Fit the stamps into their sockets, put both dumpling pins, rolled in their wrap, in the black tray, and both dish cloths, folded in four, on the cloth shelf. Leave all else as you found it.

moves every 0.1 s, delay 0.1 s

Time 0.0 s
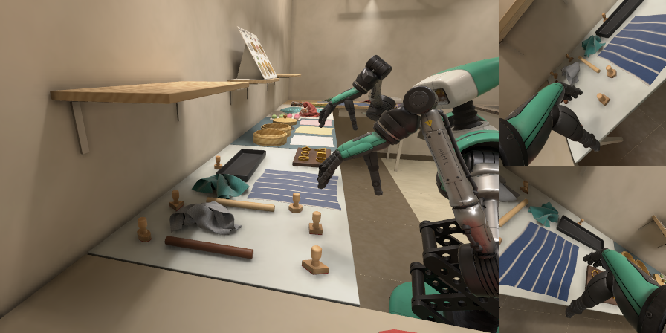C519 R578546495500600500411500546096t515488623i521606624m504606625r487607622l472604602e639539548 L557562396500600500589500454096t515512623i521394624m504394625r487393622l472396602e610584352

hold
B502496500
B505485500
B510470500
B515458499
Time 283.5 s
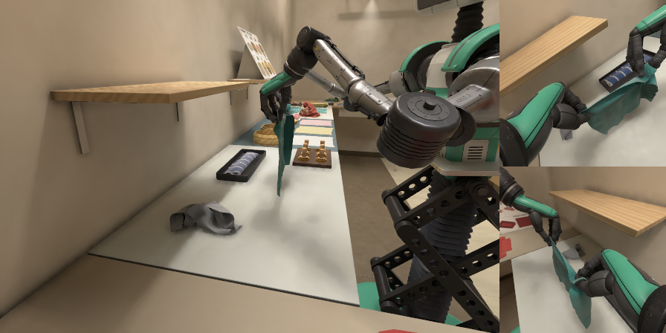C519 R530531491519582447409495460000t515540624i523551626m503550625r487547622l473549610e614528557 L520531451509598520591500459000t515461625i520450625m504452626r487453622l472452609e566523360

R507502497504487502500 L508501498
R507501497504487502500 L508502498499499500500
R507502497503487502500 L508502498499499500500
R507502497503487502500 L508502498
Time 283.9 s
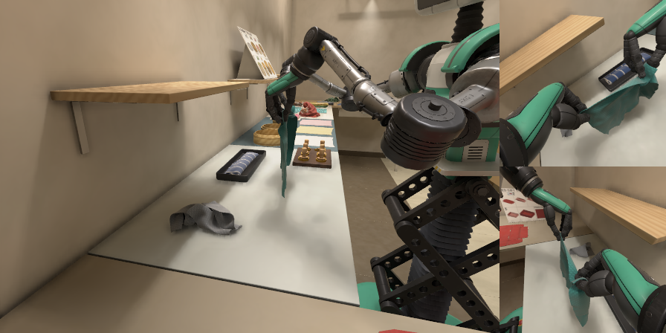C519 R533532490526586456419495442000t515540624i523551626m503550625r487547622l473549610e611528555 L523532450508598519592500460000t515461625i519450625m504452626r487453622l472452609e567523359

R507502497504487502500 L508501497499500500500
R507502497504487502500 L508500497
R507503497504487502500 L508500498499500501500
R507502497504487502500 L508500498
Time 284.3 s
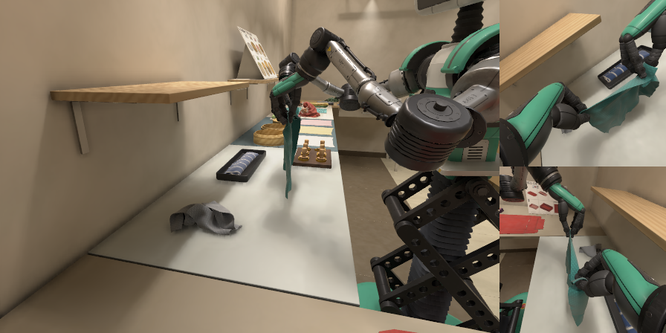C519 R536534489531589466432496427000t514540624i523551626m503550625r487547622l473549610e608527552 L527532449508598518592500460000t515461625i520450625m504452626r487453622l472452609e568523357

R507501497504487502500 L508501498499499500500
R507502497503487502500 L508501498499499500500
R507502497503488502500 L507501498499500500500
R506501497503490502500 L506501499499500500500
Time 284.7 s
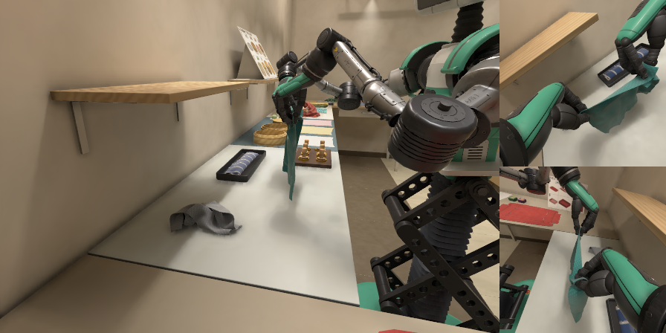C519 R540535488534591477448498415000t514540624i523551626m503550625r487547622l473549610e605526550 L530533448507598516592500461000t515461625i520450625m504452626r487453622l472452609e569523356

R504500498503492502500 L505501499e501496497
R503501500502494501500 L503500499
R502501500501496500500 L502500499
L501500499
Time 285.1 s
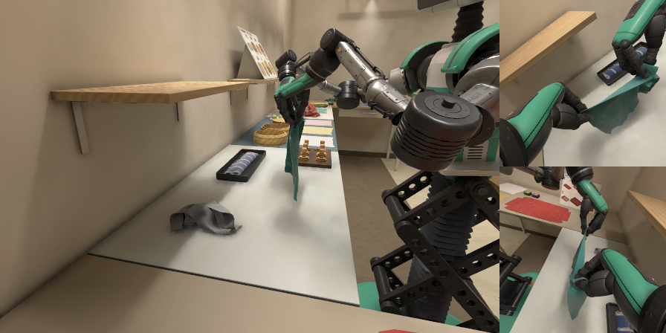C519 R541535488534593484458500409000t514540624i523551626m503550625r487547622l473549610e603525548 L532533448507599516592500461000t515461625i520450625m504452626r487453622l472452609e570522355

hold
hold
hold
hold
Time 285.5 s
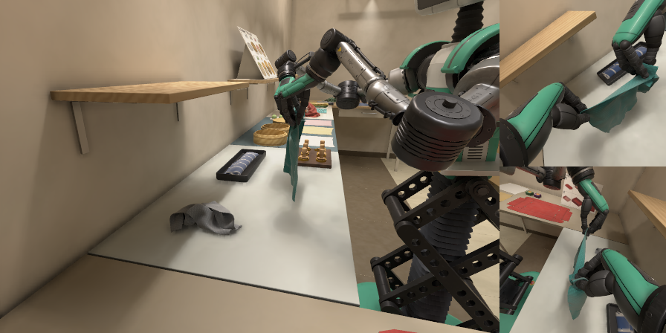C519 R541536488534593485458500409000t514540624i523551626m503550625r487547622l473549610e602525548 L532533447507599516592500461000t515461625i520450625m504452626r487453622l472452609e570522355

hold
hold
hold
hold
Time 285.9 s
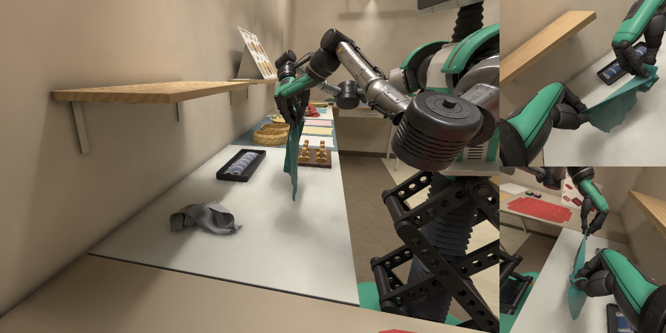C519 R541536488534593485458500409000t514540624i523551626m503550625r487547622l473549610e602525548 L532533447507599516592500461000t515461625i520450625m504452626r487453622l472452609e570522355

hold
hold
hold
hold
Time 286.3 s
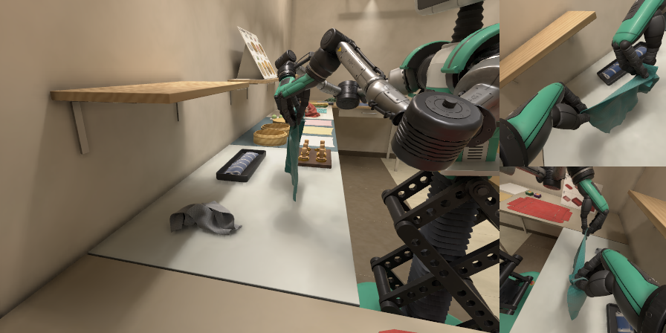C519 R541536488534593485458500409000t514540624i523551626m503550625r487547622l473549610e602525548 L532533447507599516592500461000t515461625i520450625m504452626r487453622l472452609e570522355

hold
hold
hold
hold
